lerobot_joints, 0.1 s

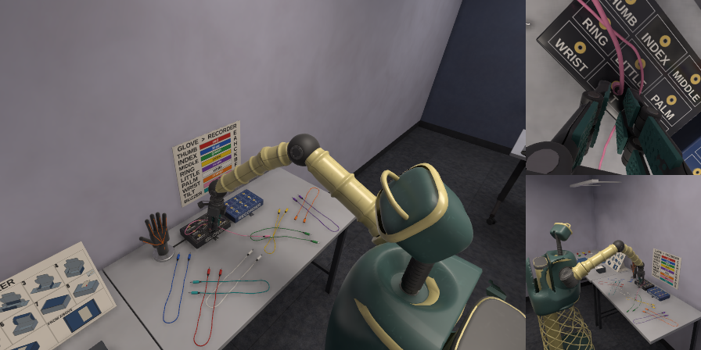R joints 117 -1 17 73 -17 -38 -12, 926 -44 76, 13 8 -99, 55 -84 0, 19. Torso joints 655. Base. Camera -9 565 1152, 58 -58 -58, -70 -72 3
{"j1.pos": 117.2, "j2.pos": -1.4, "j3.pos": 16.9, "j4.pos": 73.2, "j5.pos": -17.5, "j6.pos": -38.0, "j7.pos": -11.7, "grip.pos": 17, "t1.pos": 654.6, "forward.pos": 0.0, "left.pos": 0.0, "turn_left.pos": 0.0}

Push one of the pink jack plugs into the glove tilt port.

{"j1.pos": 115.6, "j2.pos": -3.3, "j3.pos": 16.6, "j4.pos": 67.3, "j5.pos": -16.8, "j6.pos": -48.7, "j7.pos": -11.8, "grip.pos": 17, "t1.pos": 654.7, "forward.pos": 0.0, "left.pos": 0.0, "turn_left.pos": 0.0}
